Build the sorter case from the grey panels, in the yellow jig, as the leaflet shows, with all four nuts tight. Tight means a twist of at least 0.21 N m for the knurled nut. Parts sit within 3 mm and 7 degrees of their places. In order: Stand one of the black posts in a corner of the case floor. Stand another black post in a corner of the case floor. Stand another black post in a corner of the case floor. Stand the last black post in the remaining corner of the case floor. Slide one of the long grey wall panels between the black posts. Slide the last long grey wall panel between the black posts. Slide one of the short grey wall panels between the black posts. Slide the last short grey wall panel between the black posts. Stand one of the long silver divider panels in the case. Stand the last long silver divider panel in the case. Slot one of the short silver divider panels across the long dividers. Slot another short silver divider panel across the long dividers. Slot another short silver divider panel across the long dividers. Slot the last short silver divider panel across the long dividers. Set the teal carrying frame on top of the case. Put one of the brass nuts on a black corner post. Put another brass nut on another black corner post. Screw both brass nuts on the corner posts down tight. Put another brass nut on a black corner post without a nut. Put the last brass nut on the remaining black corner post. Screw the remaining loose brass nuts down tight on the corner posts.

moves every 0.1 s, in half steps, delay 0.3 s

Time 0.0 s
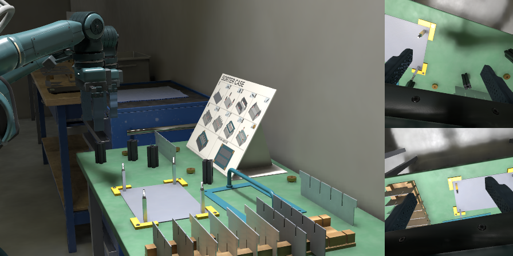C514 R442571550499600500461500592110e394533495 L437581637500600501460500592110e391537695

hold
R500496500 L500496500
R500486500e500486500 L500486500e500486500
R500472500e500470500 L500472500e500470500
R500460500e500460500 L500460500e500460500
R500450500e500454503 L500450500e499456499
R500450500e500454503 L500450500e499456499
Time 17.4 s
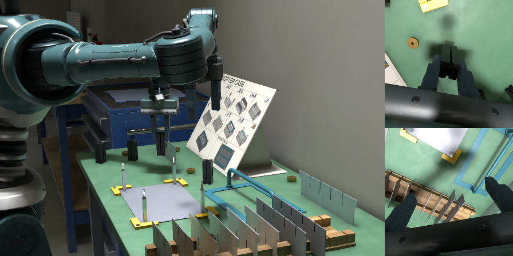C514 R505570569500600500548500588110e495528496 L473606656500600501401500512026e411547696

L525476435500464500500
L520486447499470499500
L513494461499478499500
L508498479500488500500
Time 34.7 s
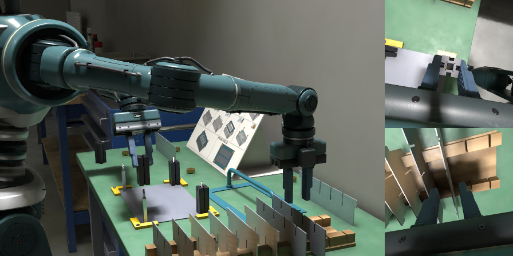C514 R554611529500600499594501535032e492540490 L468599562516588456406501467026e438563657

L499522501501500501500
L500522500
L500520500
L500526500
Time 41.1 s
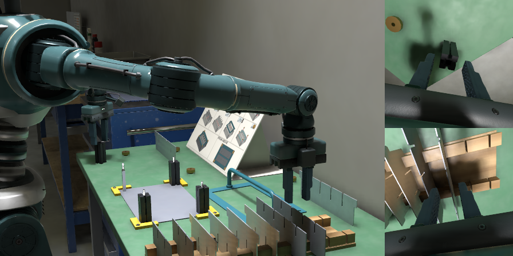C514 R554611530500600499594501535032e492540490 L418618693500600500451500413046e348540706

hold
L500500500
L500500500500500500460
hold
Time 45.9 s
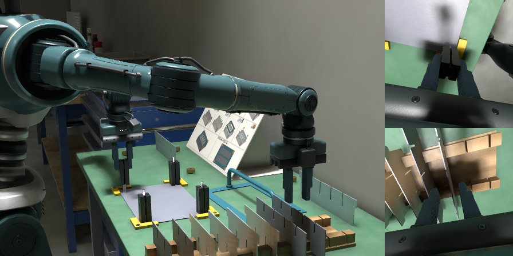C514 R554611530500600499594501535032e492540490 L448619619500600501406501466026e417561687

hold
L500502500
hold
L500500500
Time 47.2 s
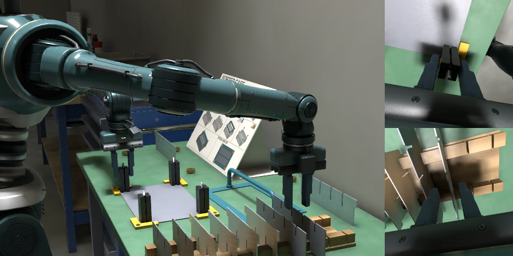C514 R554616530499600499594501535031e492542491 L448623619500600501406501467036e416563687

L487436522
L475452547
L461470573
L453482588
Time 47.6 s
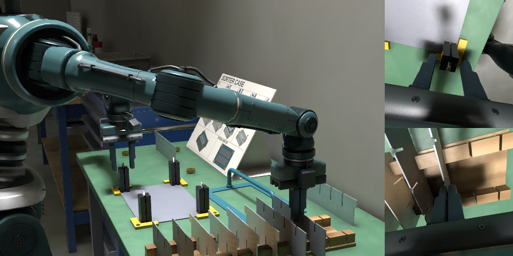C514 R554622530499600499594501535002e493544493 L447616620501600501406501466040e417560688

L448484595
L447482596
L447484596
L448486595
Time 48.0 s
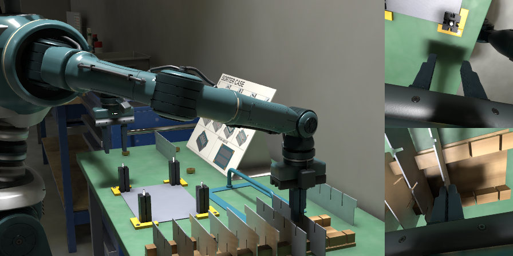C514 R554622530499600499594501535002e493544493 L440608634501600501406501466040e403553699

L448486595
L450486594
L458488578
L469492558
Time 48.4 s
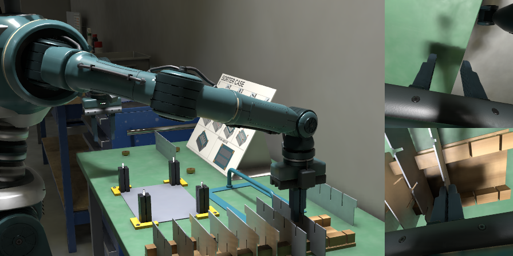C514 R554622530499600499594501535002e493544493 L428604655501600500406501467040e376546708

L484496530
hold
hold
L500500500
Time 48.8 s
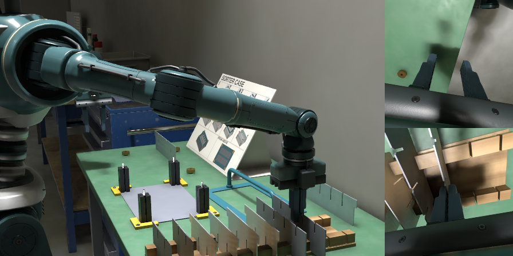C514 R554622530499600499594501535002e493544493 L419602672501600500406501467040e353539707

R500494500
R500462500
R497428503
R482422522
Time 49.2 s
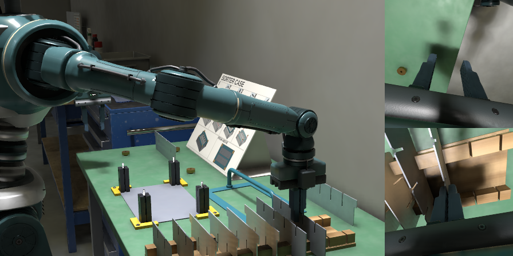C514 R554622530499600499594501535002e493544493 L418601673500600501406500466040e352539707

R466436546
R453452567 L500500500499500501500
R443462581
R439472585
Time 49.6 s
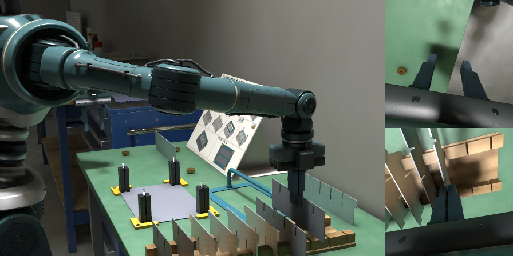C514 R552611531500600499594500535002e491540490 L418601673500600501406500466040e352539707

R433476584e513492521
R430480584e513492521
R430484584e515496529 Le499500501
R429490583e519498536
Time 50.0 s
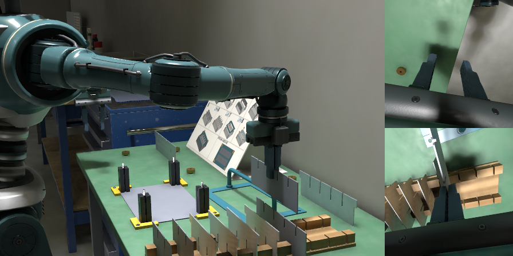C514 R541602548500600499594500535002e492538491 L418601673500600500406500466040e352539707

R428492584 L500500500
R428496584
R429496585
R431496581
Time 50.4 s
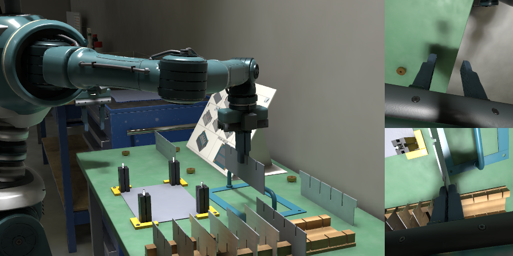C514 R526599566500600499594500535002e496537497 L418601673500600500406500466040e352539707

R429496583
R428500581
R429506577
R443510562
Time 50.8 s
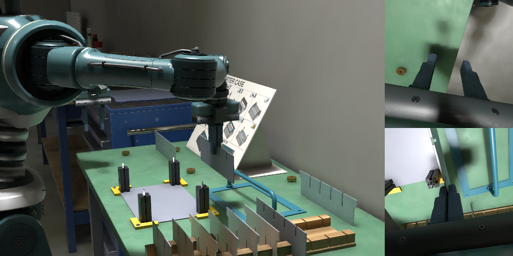C514 R512598582500600499594500535002e500538510 L418601673500600500406500466040e352539707

R458510543
R478506523
hold
R500498500500502500500
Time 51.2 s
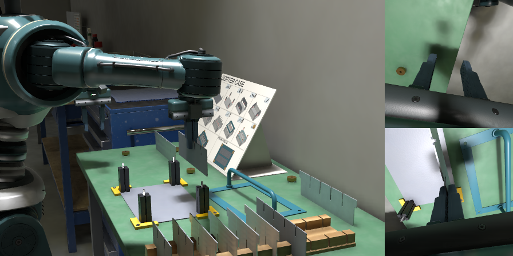C514 R495599600500600499594500535002e503540526 L418601673500600500406500466040e352539707

hold
R500498500
R500502500
R501514499
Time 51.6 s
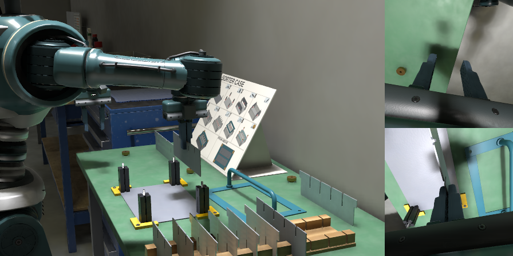C514 R492600603500600499594500535002e503541529 L418601673500600500406500466040e352539707

R501526499
R500528500
R500522500
R500518500
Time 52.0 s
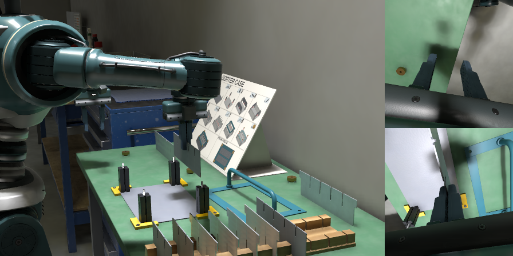C514 R492601603500600499594500534002e503542529 L418601673500600500406500466040e352539707

R500520500
R500528500
R500536500
R500540500
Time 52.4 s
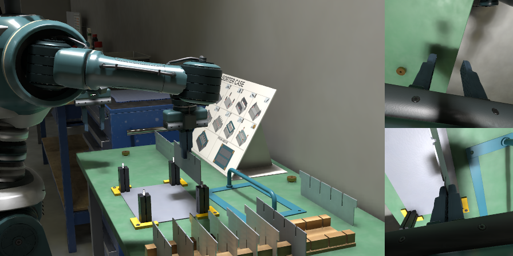C514 R493607603500600499594500534002e503544529 L418601673500600500406500466040e352539707

R500540500
R500538500e497512503
R500534500e497510503
R500526500e497510503
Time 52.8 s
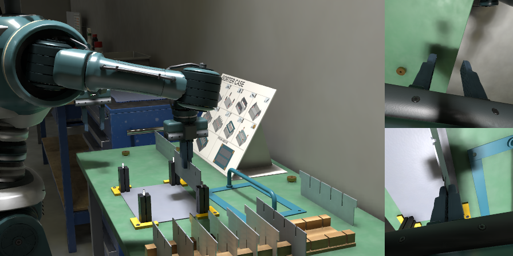C514 R493615603500600499594500534002e502548530 L418601673500600500406500466040e352539707

R500518500e499508501
R500506500e500502500
hold
hold
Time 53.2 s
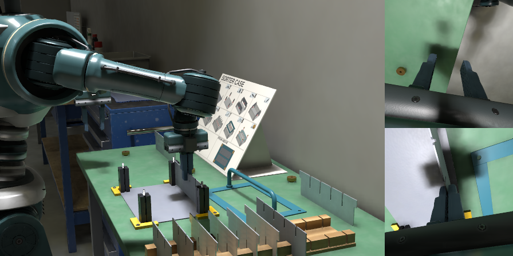C514 R492622603500600499594500534002e502551530 L418601673500600500406500466040e352538707

R500502500500500500514
hold
hold
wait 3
R500494500
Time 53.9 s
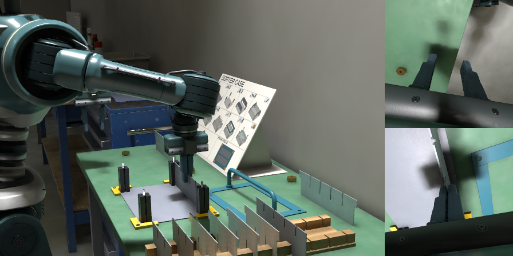C514 R492623603500600499594500534002e502551530 L418601673500600500406500466040e352539707

R500464500
R503436497500500500516
R514438479
R528456456
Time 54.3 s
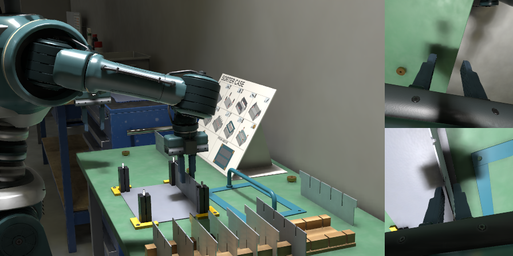C514 R492623603500600499594500534016e502551530 L418601673500600500406500466040e352539707

R542476436
R554488419
R556496412
R557498411
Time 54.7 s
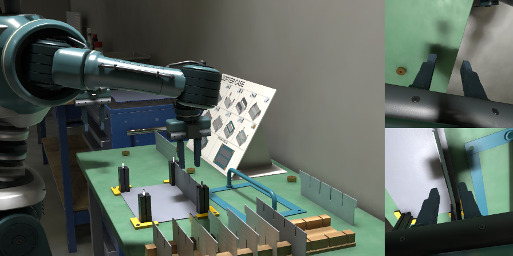C514 R494612600500600499594500534032e502545524 L418601673500600500406500466040e352539707

R558498412
R558498412
R558498412
R558498412e473484446
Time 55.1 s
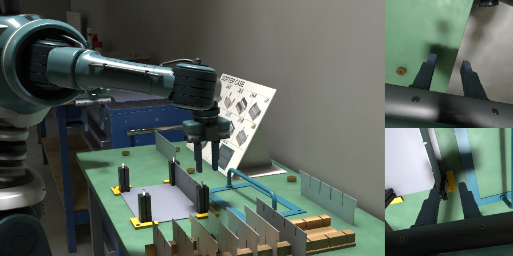C514 R508610580500600499594500534032e499543506 L418601673500600500406500466040e352539707

R557500411
R557502411
R558502412
R558502412
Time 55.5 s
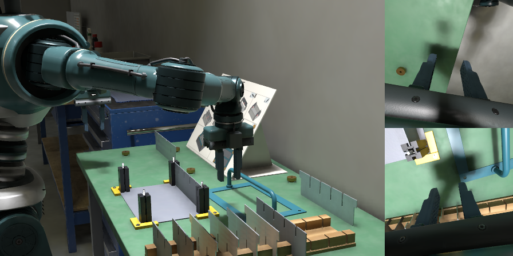C514 R519609563500600499594500534032e493540493 L418601673500600500406500466040e352539707

R558504412
R554506416
R546504432
R534502451
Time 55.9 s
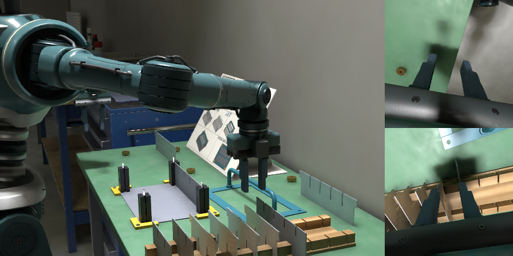C514 R533610542500600499594501534032e487539484 L418601673500600500406500466040e352538707

R517502474
hold
hold
R500500500
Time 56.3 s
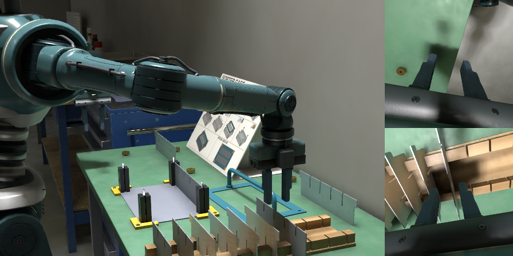C514 R543610527499600500594501534032e485539482 L418601673500600500406500466040e352538707

R500504500
R500524500
R500546500500498500484
R500552500
R499548501
